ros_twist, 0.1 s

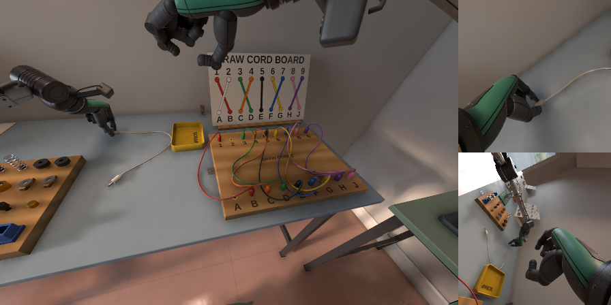R 500 -10 1101, 55 28 -79, -1 95 32, 13, tips 17 27 106, 17 68 108, 6 43 74, -10 40 66, -21 39 60. L 715 277 836, 2 -3 -100, -100 -4 -2, 1, tips 15 -35 125, 16 -57 126, 6 -44 64, -10 -42 57, -22 -40 51. Base. Camera 215 -18 1165, 71 -18 -69, -19 -98 6

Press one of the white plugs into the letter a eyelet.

right_twist: {linear: {x: 0.000, y: 0.000, z: 0.000}, angular: {x: 0.00, y: 0.00, z: 0.00}}
right_gripper: {position: 0.013}
right_thumb: {thumb_x: 0.000, thumb_y: 0.000, thumb_z: 0.000}
right_index: {index_x: 0.000, index_y: 0.000, index_z: 0.000}
right_middle: {middle_x: 0.000, middle_y: 0.000, middle_z: 0.000}
right_ring: {ring_x: 0.000, ring_y: 0.000, ring_z: 0.000}
right_little: {little_x: 0.000, little_y: 0.000, little_z: 0.000}
left_twist: {linear: {x: -0.063, y: -0.109, z: 0.130}, angular: {x: -0.44, y: -0.18, z: -0.34}}
left_gripper: {position: 0.000}
left_thumb: {thumb_x: 0.000, thumb_y: 0.000, thumb_z: 0.000}
left_index: {index_x: 0.000, index_y: 0.000, index_z: 0.000}
left_middle: {middle_x: 0.000, middle_y: 0.000, middle_z: 0.000}
left_ring: {ring_x: 0.000, ring_y: 0.000, ring_z: 0.000}
left_little: {little_x: 0.000, little_y: 0.000, little_z: 0.000}
cmd_vel: {linear: {x: 0.000, y: 0.000}, angular: {z: 0.00}}
